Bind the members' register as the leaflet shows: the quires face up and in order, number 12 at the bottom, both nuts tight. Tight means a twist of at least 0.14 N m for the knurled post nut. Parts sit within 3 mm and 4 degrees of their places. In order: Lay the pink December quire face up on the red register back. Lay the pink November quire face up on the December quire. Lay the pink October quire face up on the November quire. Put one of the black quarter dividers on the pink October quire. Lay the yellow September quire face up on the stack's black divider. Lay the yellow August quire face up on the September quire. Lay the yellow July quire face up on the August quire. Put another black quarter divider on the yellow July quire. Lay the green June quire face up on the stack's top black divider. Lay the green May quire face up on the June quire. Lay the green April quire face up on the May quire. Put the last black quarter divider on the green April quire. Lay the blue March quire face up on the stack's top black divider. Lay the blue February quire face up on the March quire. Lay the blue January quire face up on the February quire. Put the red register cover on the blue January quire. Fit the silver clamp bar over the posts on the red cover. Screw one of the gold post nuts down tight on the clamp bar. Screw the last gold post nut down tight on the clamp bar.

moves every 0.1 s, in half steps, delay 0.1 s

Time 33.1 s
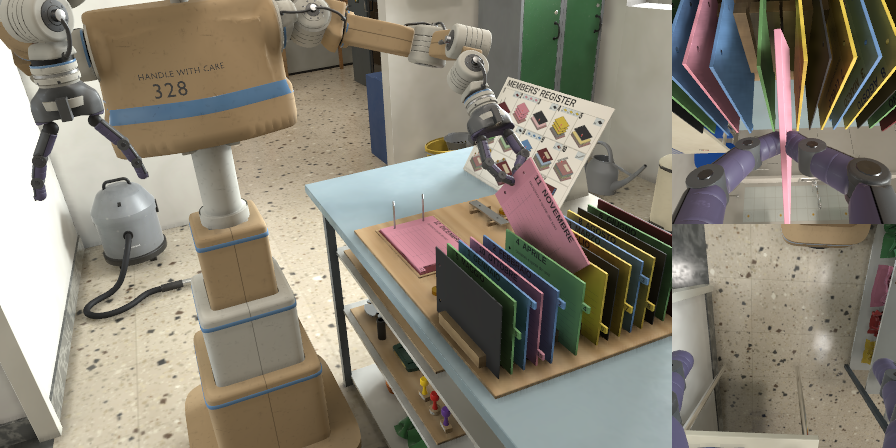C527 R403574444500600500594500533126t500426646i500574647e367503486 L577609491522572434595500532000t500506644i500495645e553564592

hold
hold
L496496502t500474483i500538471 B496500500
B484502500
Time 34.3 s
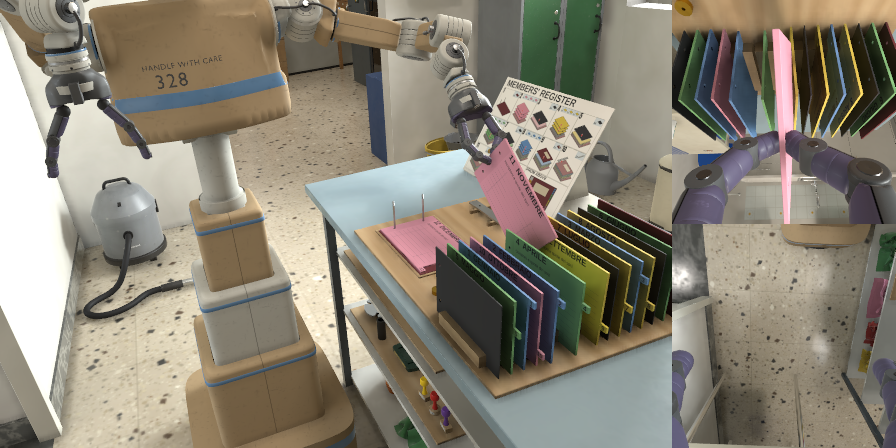C527 R398574466500600500594500533126t500426646i500574647e363504506 L572608513522572434595501532000t500506644i500493646e549564611

hold
hold
hold
hold
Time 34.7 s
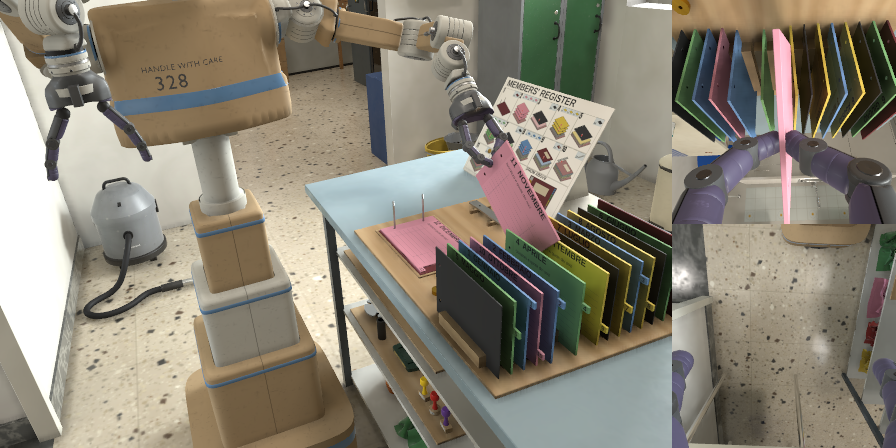C527 R399573465500600500594500533126t500426646i500574647e362503506 L572608512523572434595500532000t500506644i500493646e549563612

hold
L497496500500500500500
hold
L496488504
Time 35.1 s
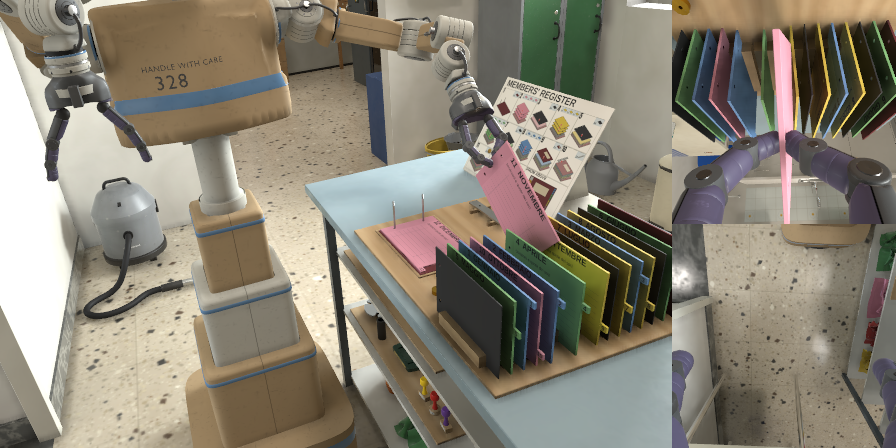C527 R399574464500600500594500533126t500426646i500574647e363503506 L572608511522572434595500532000t500506644i500493646e549563612

L496468502
L496444499497496503500
L492426500493488507500
L486424506488482513500
